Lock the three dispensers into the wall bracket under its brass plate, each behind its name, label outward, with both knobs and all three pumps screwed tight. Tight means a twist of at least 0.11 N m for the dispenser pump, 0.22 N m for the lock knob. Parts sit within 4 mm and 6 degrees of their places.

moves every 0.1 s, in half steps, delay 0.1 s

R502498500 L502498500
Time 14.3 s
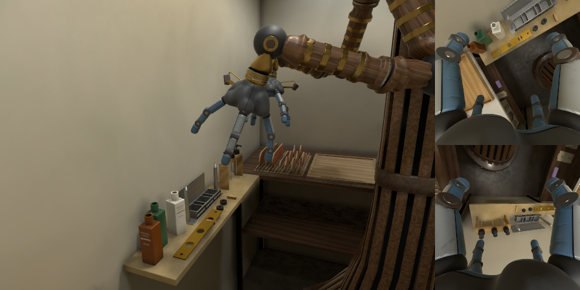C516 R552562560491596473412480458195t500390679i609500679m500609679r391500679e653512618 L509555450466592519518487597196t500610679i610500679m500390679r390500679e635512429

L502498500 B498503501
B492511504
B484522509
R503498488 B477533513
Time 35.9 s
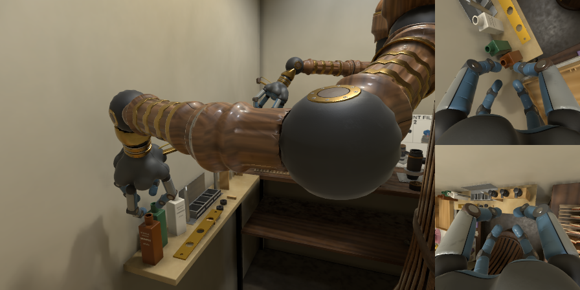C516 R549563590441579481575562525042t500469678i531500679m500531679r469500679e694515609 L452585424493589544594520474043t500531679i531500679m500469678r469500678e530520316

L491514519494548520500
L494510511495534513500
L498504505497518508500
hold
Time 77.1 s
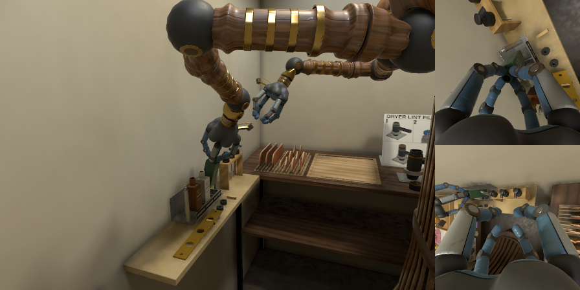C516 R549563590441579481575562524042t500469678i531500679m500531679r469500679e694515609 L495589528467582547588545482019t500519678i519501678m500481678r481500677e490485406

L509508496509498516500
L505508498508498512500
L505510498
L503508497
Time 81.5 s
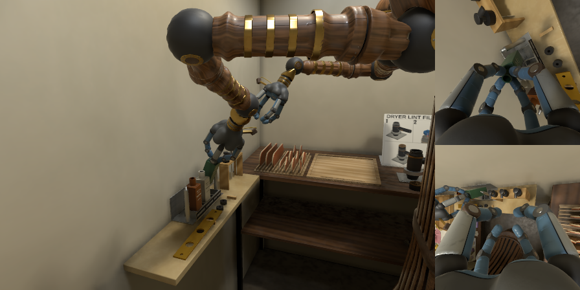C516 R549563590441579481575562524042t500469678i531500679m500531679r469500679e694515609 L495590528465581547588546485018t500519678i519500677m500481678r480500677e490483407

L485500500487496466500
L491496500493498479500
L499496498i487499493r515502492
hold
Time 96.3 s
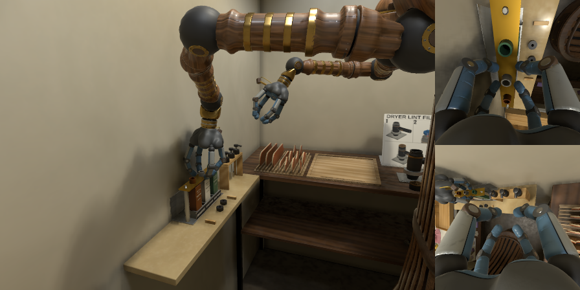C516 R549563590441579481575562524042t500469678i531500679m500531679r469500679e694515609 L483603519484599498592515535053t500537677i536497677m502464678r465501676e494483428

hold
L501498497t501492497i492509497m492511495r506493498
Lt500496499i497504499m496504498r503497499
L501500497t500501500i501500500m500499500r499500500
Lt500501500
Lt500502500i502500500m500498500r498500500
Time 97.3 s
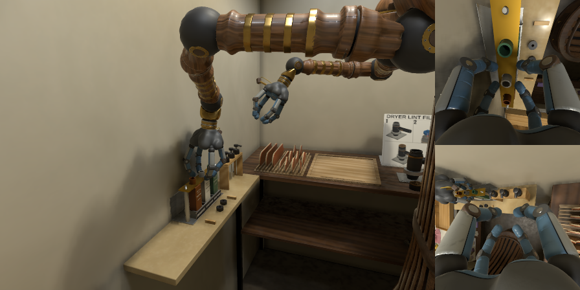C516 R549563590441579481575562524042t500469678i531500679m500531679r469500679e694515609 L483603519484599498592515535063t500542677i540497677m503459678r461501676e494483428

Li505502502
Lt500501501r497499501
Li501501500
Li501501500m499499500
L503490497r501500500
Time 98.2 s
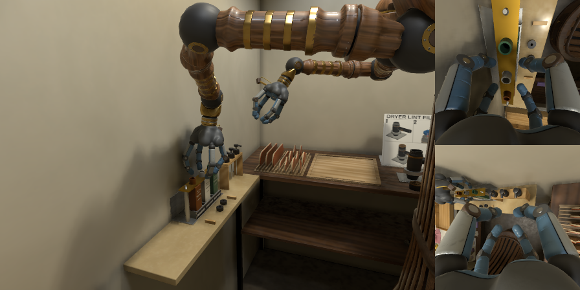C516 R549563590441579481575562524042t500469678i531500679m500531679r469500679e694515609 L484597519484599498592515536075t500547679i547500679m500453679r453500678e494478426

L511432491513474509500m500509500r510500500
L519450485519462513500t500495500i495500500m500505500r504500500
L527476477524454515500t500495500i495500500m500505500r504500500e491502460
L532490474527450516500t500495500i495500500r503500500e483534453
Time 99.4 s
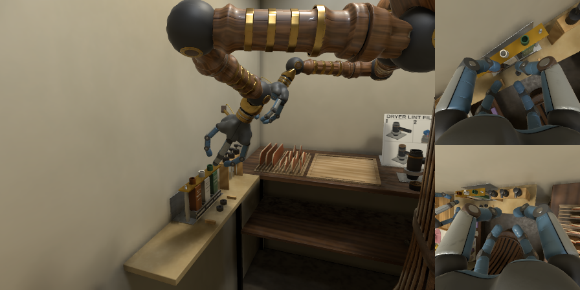C516 R549563590441579481575562524042t500469678i531500679m500531679r469500679e694515609 L501585507448581527516477596051t500536678i535500678m500465678r465500678e490492403

L524574480537464505500
L515598489524478505500
L508606494514488502500e514590507
L505602496510494502500e508534538
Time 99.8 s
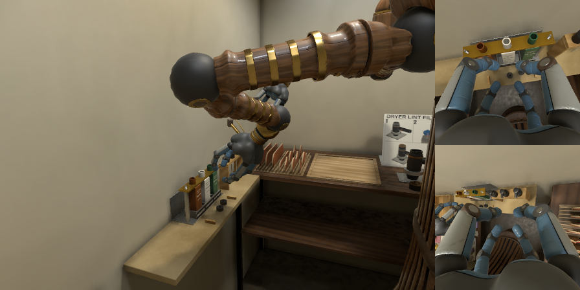C516 R549563590441579481575562525042t500469678i531500679m500531679r469500679e694515609 L505602504439572533494454589056t500538679i537500679m500462679r463500679e492516402

L502582495507496501500e501470574
L500558496504496500500e501444590
L501532497e501458561
Le502486523
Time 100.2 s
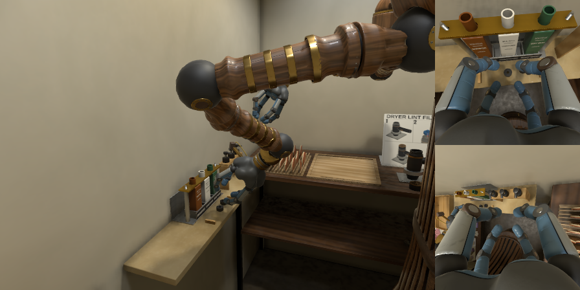C516 R549563591441579481575562524042t500469678i531500679m500531679r469500679e694515609 L505618504437569535492449586056t500538679i537500679m500462679r463500679e492509417

L499500494
hold
hold
hold
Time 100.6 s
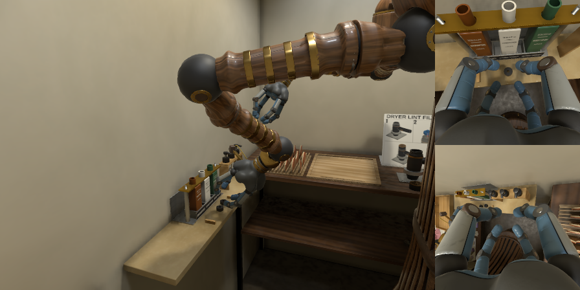C516 R549563590441579481575562525042t500469678i531500679m500531679r469500679e694515609 L505619504437570534491450586056t500538679i537500679m500462679r463500679e492509417

hold
L502498499
L502498499
hold
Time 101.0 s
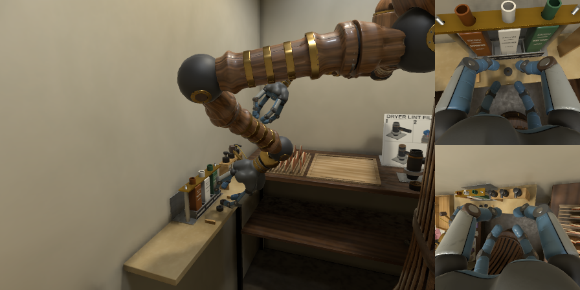C516 R549563590441579481575562524042t500469678i531500679m500531679r469500679e694515609 L505619504437570534491450586056t500538679i537500679m500462679r463500679e492509418

hold
L513502525504494505500e510520537
L525504550507490510500
L529504559506488513500
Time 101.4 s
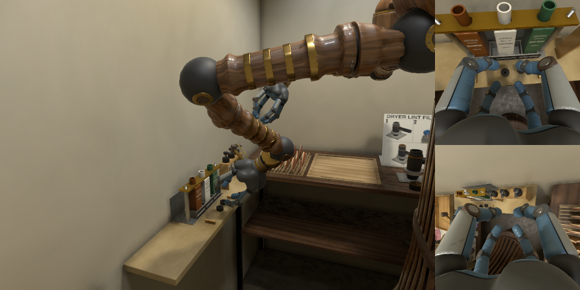C516 R549563590441579481575562525042t500469678i531500679m500531679r469500679e694515609 L507619510434567534490447584056t500538679i538500679m500462679r463500679e494513425

L526504552506490513500
L518502529504494509500
hold
hold
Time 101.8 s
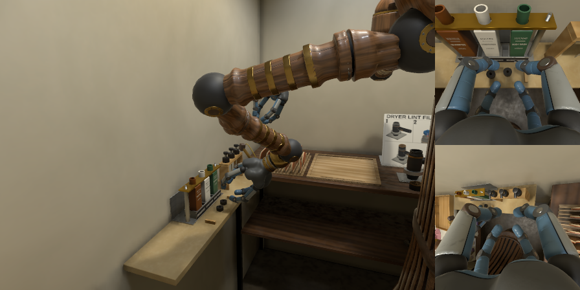C516 R549563591441579481575562524042t500469678i531500679m500531679r469500679e694515609 L510620517428562531489445583056t500538679i538500679m500462679r463500679e499520434

hold
hold
hold
L490496472498504495500
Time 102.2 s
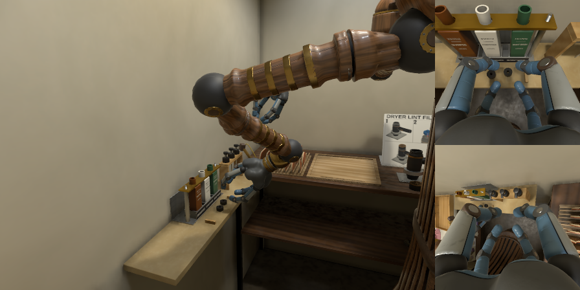C516 R549563590441579481575562525042t500469678i531500679m500531679r469500679e694515609 L510620517428561532489444582056t500538679i538500679m500462679r463500679e499520434

L477494444495510489500e472458438
L473494435494512487500e470448428
L476494443494510487500e476454432
L486496465497506493500e486470460
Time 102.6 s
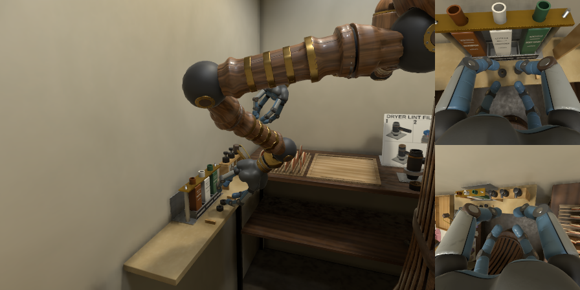C516 R549563590441579481575562525042t500469678i531500679m500531679r469500679e694515609 L506619506436569534491449585056t500538679i538500679m500462679r463500679e493510420

hold
hold
hold
L487510506e501500506
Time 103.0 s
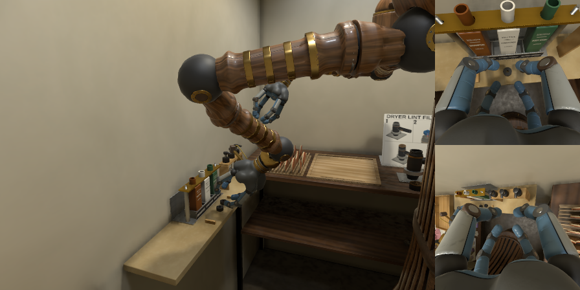C516 R549564591441579481575562524042t500469678i531500679m500531679r469500679e694515609 L505619504437569535491449586056t500538679i538500679m500462679r463500679e492509418

L474522511e500498511
L471530513e503502516
L472530515e505504520
L477524512e504500518
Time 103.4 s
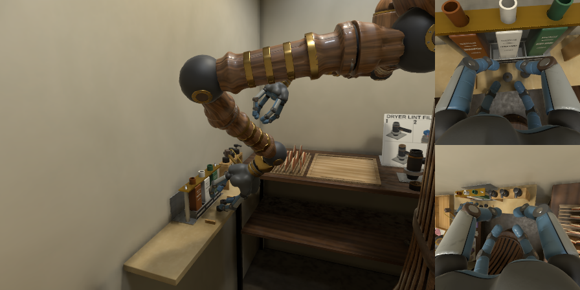C516 R549563590441579481575562525042t500469678i531500679m500531679r469500679e694515609 L499625508437569534491449586056t500538679i538500679m500462679r463500679e493510422

L484516507e502496514
L489514505e501496513
L493512503e502500510
L496506500e501498506
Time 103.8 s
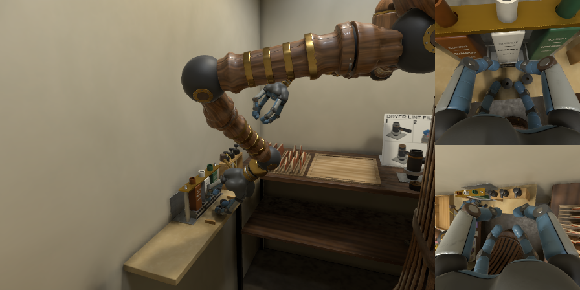C516 R549563590441579481575562524042t500469678i531500679m500531679r469500679e694515609 L496629510437569534491449586056t500538679i538500679m500462679r463500679e494510425

hold
hold
Lt500497500i497500500m500503500r503500500
Lt500491500i492500500m500508500r509500500
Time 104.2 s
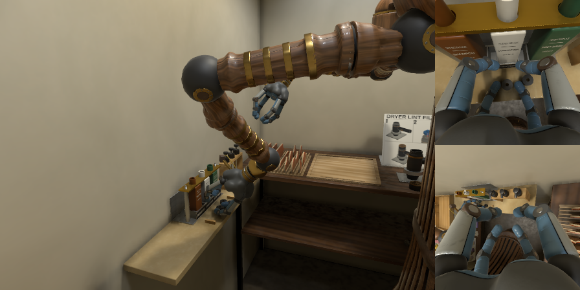C516 R549563590441579481575562524042t500469678i531500679m500531679r469500679e694515609 L496629510437569534491449586055t500537679i537500679m500463679r463500679e494509425

Lt500488500i488500500m500512500r512500500
Lt500498499i497500499m500503499r503500499
Lt500497498i494500497m500506497r506500497
Lt500496496i492500495m499510494r509499494
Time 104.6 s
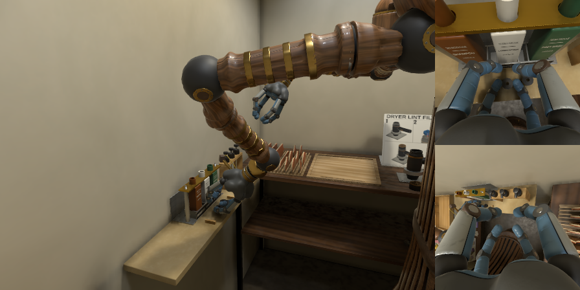C516 R549563590441579481575562524042t500469678i531500679m500531679r469500679e694515609 L496629510437569534491449586041t500529679i529500678m501469679r470501679e494509425

Lt500494497r510499495
Lt500495498i493500497m498510496r510498496
Li497500499m497508497r508497497
Lt500499500
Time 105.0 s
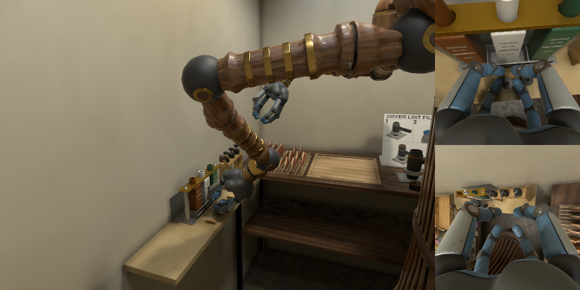C516 R549563590441579481575562524042t500469678i531500679m500531679r469500679e694515609 L496629510437569534491449586030t500523675i521500674m504474676r474504676e494509425

hold
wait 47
L512476492
L520448487
L517420488e491440489
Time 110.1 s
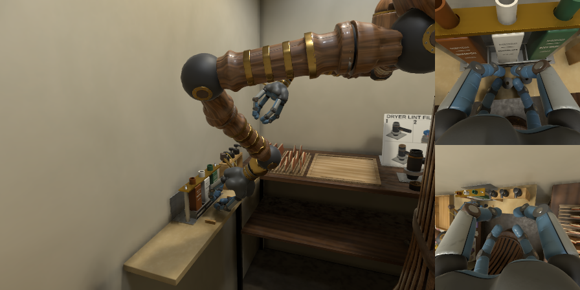C516 R549563590441579481575562524042t500469678i531500679m500531679r469500679e694515609 L498624509437569534491449586029t500523675i520500674m504474676r475504676e493506424

L510400493e491420489
L503388497500500500500e493412485
L499386498e497410479
L490384493e501404473
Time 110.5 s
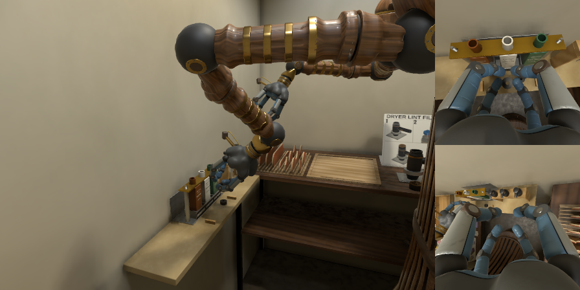C516 R549563591441579481575562525042t500469678i531500679m500531679r469500679e694515609 L498600508437569535491449586029t500523675i520500674m504474676r475504676e492487420

L479396483e504408461
L448422466e503418437
L420460448e501442419
L402484439e501462414
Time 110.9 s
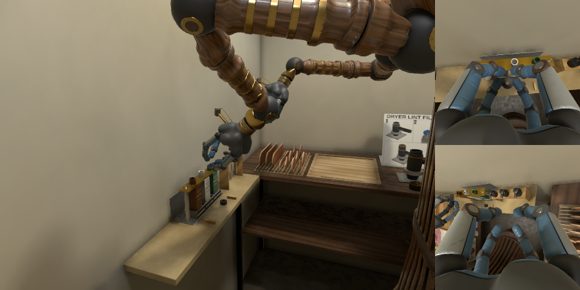C516 R549563590441579481575562524042t500469678i531500679m500531679r469500679e694515609 L488584501437569535491449586029t500523675i520500674m504474676r475504676e492470406

L402498439e501482414
L417518447e495530410
L435534457e493552426
L464542474e493546466
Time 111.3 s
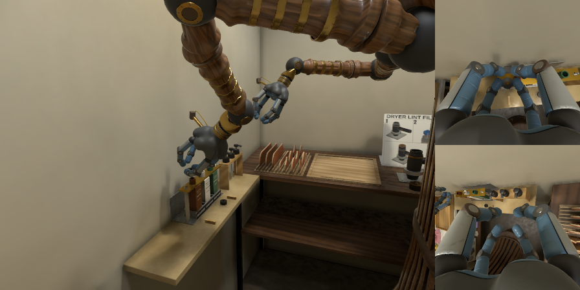C516 R549563590441579481575562525042t500469678i531500679m500531679r469500679e694515609 L471587491437570534491450586029t500523675i520500674m504474676r475504676e492470392

L491540491
L502524499
hold
L503500497
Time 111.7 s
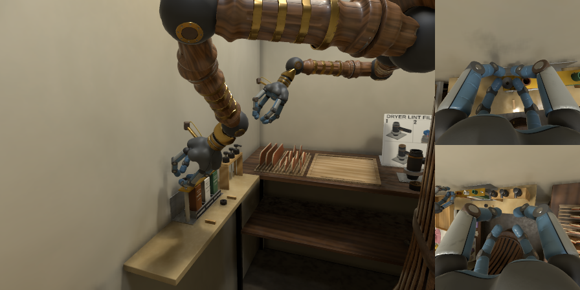C516 R549563591441579481575562524042t500469678i531500679m500531679r469500679e695515609 L468594490437569535491449586029t500523675i520500674m504474676r475504676e491478387

hold
hold
L501498497
L501498497
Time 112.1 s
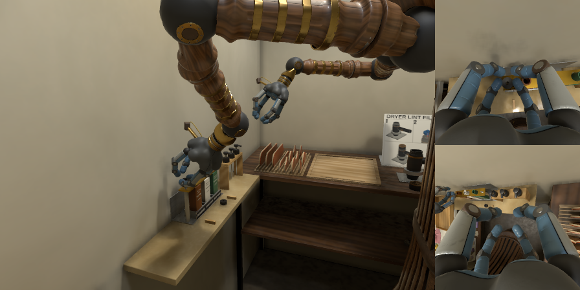C516 R549563590441579481575562525042t500469678i531500679m500531679r469500679e694515609 L468594489437569535491449586029t500523675i520500674m504474676r475504676e491479387

hold
hold
hold
L500498496
hold
L501498497
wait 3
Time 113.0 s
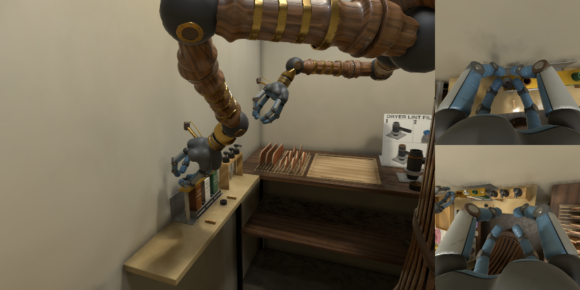C516 R549563590441579481575562524042t500469678i531500679m500531679r469500679e694515609 L468594489437569535491449586029t500523675i520500674m504474676r475504676e491478387

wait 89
L499500498498500496500
L497504499498500490500e501498497
L496506502497500488500e500504496
L497508499499500492500e499516494
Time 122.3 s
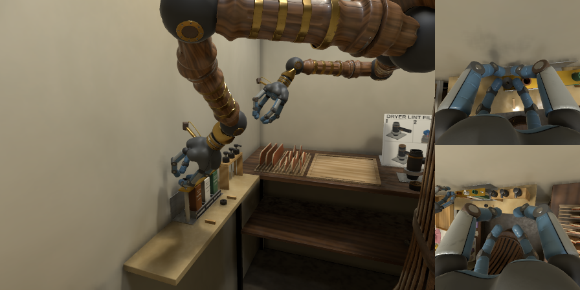C516 R549563590441579481575562524042t500469678i531500679m500531679r469500679e694515609 L467595490440573534489451586029t500523675i520500674m504474676r475504676e491478386

L500508500e498520490
L501510497e498524496
L500508496500500500500e499518503
L501508497
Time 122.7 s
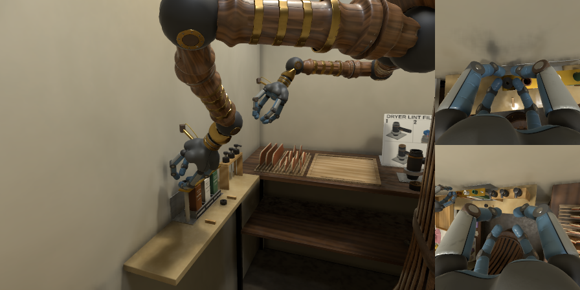C516 R549563590441579481575562524042t500469678i531500679m500531679r469500679e694515609 L467597490442574533488452587029t500523675i520500674m504474676r475504676e491482385

L501504497
hold
hold
hold
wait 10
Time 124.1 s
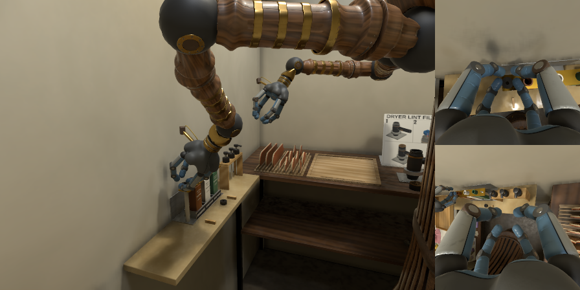C516 R549563590441579481575562524042t500469678i531500679m500531679r469500679e694515609 L467598490442574533488452587029t500523675i520500674m504474676r475505676e491483385

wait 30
Lt500502501i502500501m496504498r504496498
Lt500507502i508500503m496497500r498496500
Lt500511503i514500504m496492502r492496502
Lt500510503i513500504m496491503r491496503
Lm496491503r491495503
Lr495498501
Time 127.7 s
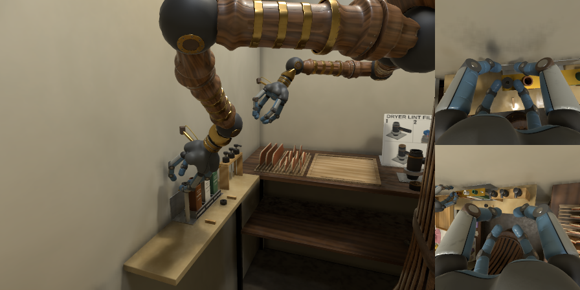C516 R549563590441579481575562524042t500469678i531500679m500531679r469500679e694515609 L467598490442575533488452587049t500534679i534500678m500466679r466500679e491483385

Lm499498500r498499500
Lm500501500
L501490497
L503480497t500498500i499500500r501500500
L505472496494506501500t500494500i496500500m500506500r505501500
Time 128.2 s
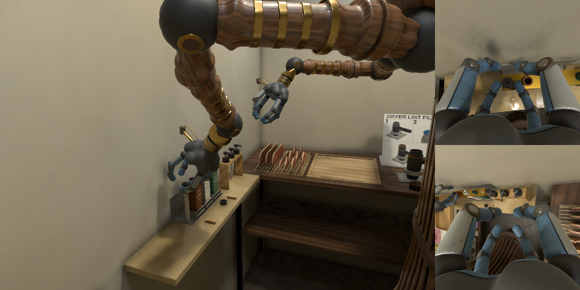C516 R549563590441579481575562524042t500469678i531500679m500531679r469500679e694515609 L467597490442574533488452587051t500535679i535500679m500465679r464499679e491481384

L506468495486514498500
L505478496474526496500t500494500i495500500m500506500r505500500e512414545
L505494496462538493500i495500500m500505500r505500500e517402571
L504502498457546491500t500498499i498500499m500503499r502500499
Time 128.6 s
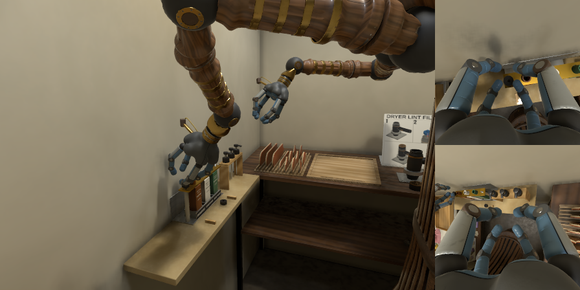C516 R549563590441579481575562525042t500469678i531500679m500531679r469500679e694515609 L468592489448580530501465594038t500528679i530500679m500470679r469500679e493464393

L501502497456548489500t500495498i494500498m500508497r507500498
L500502496462546489500t500498499i499500499m500503499r502500499
L501500497471542489500t500501501i499500501m500500501r501500501e529444575
L501500497473538488500
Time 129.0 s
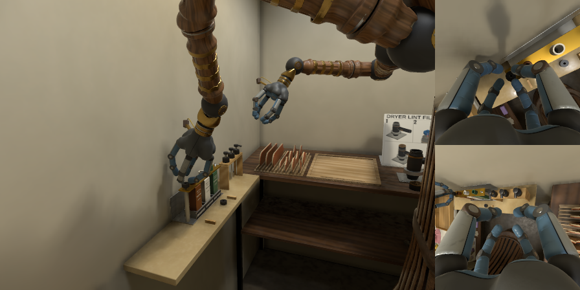C516 R549564591441579481575562524042t500469678i531500679m500531679r469500679e694515609 L469594489463591520533493594029t500524678i526500677m500476678r474500678e499448409

L499500498475538489500m500498501e511488539
L499504498477536488500e490522498
L502510495482532488500e477546478
L502520495488520492500e473556475
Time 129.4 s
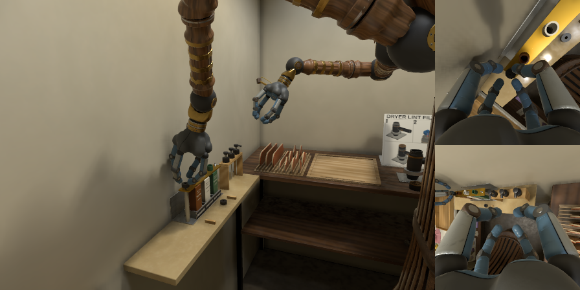C516 R549563591441579481575562524042t500469678i531500679m500531679r469500679e694515609 L469595489475596512558505581034t500527679i527500679m500474679r473500679e499450411

L503522497495510498500e478550481
L503514497e487532491
Le495512498
hold
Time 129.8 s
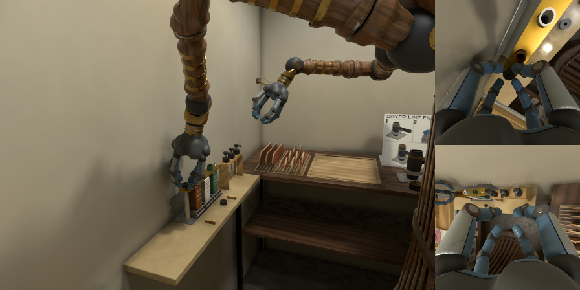C516 R549563590441579481575562525042t500469678i531500679m500531679r469500679e695515609 L469598488478597510564507577034t500527679i527500679m500474679r473500679e496456408

hold
R491510475504500500500t500495500i505500500m500505500r495500500
R478524451511500500500t500494500i506500500m500506500r494500500
R467538427515500500500
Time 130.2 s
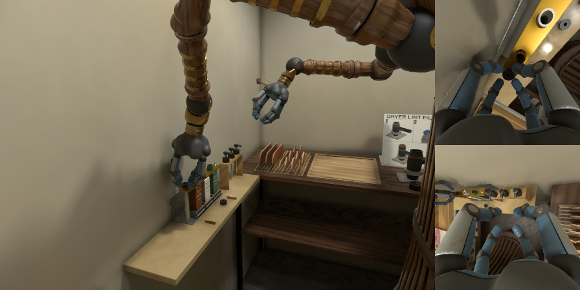C516 R548565587441579482575561526047t500466678i533500679m500533679r467500679e691515610 L470598488477597510564507577034t500527679i527500679m500474679r473500679e496456408

R461548414519502498500
R458552407522502499500e407544518
R457552403522500499500e393560511
R457552403522500499500e382562505
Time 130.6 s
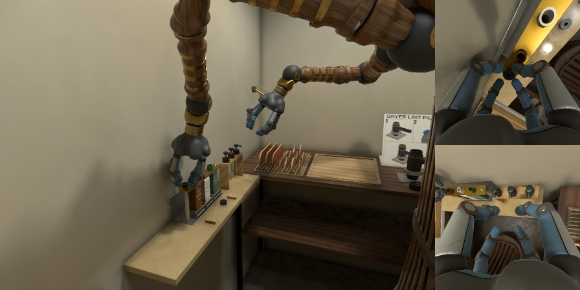C516 R539576570442581494575556534054t500463678i537500679m500537679r463500679e673524614 L469598488477597510564507577034t500527679i527500679m500474679r473500679e496456408

R457552403522502499500e369558497
R458554402523502498500e362558490
R457556403523500498500
R456558406522502499500
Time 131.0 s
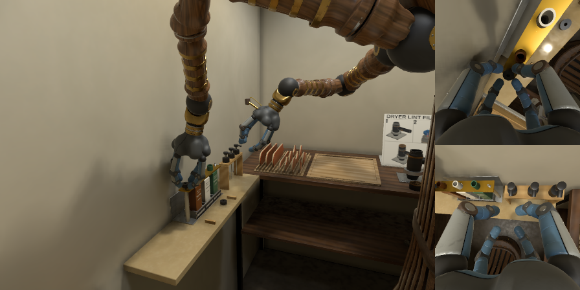C516 R529589550443582507576549542054t500463678i537500679m500537679r463500679e644537611 L469598488477597510564507577034t500527679i527500679m500474679r473500679e496456408

R456560408520504500500
R454564413517504503500
R454566422514506507500e389542443
R464558439510506508500e381472470
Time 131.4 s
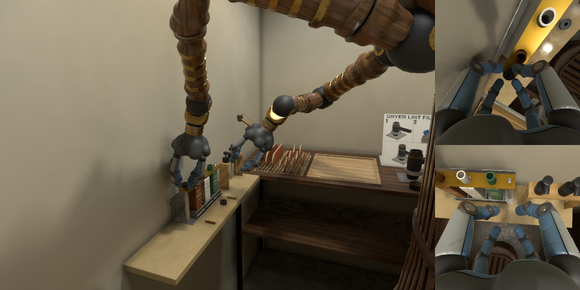C516 R518602531442580519577545546054t500463678i537500679m500537679r463500679e617548600 L469598488477597510564507577034t500527679i527500679m500474679r473500679e496456408

R473546459508504507500e369406491 L502498499
R476538471505504506500e368388485
R476536471503506507500e378406467
R478536470501504508500e388420452
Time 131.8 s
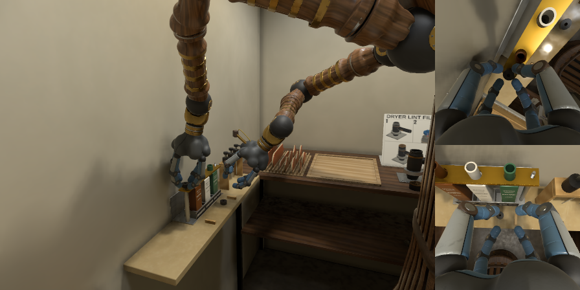C516 R512612523439575525576546546054t500463678i537500679m500537679r463500679e596533597 L469598488478597510564507577034t500527679i527500679m500474679r473500679e496456408

R480532474502504505500e406440448
R488518483e447470465
Re484490488
hold
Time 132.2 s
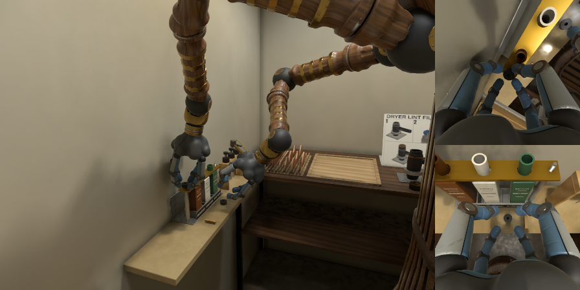C516 R507618518436572529575549544054t500463678i537500679m500537679r463500679e577521587 L469598488478597510564507577034t500527679i527500679m500474679r473500679e496456408

R503498501
hold
hold
R500498500
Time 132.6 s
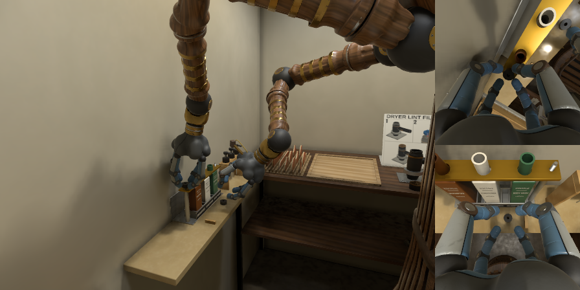C516 R508618518437572528575549544054t500463678i537500679m500537679r463500679e577521587 L469598488478597510564507577034t500527679i527500679m500474679r473500679e496456408

R501498502
hold
hold
hold
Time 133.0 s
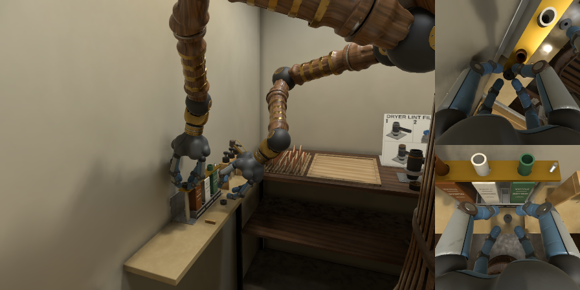C516 R507618518437572528575549544054t500463678i537500679m500537679r463500679e577521588 L469598488478597510564507577034t500527679i527500679m500474679r473500679e496456408

R491512504e493498494
R482526508e486496489
R478532510e483494486
R478532510e483494486
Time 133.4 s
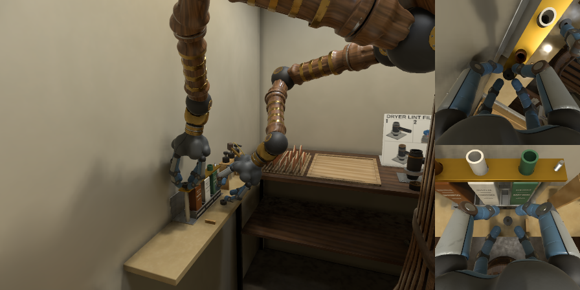C516 R504623520437572529575549544054t500463678i537500679m500537679r463500679e575520586 L469598488477597510564507577034t500527679i527500679m500474679r473500679e496456408

R482526508e485496485
R488518508e490494492
R492514506e492498493
R493512503e492498493
